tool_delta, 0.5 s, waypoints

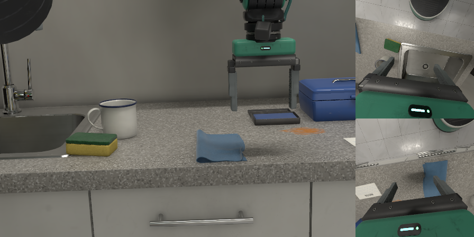R 155 204 966, 0 100 0, -100 0 -2, 101. L -332 40 1019, 0 100 0, -100 0 1, 110. Camera 1221, -1 23 97, 100 4 0

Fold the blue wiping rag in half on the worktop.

R493483451500500500509 L500499500500500500500
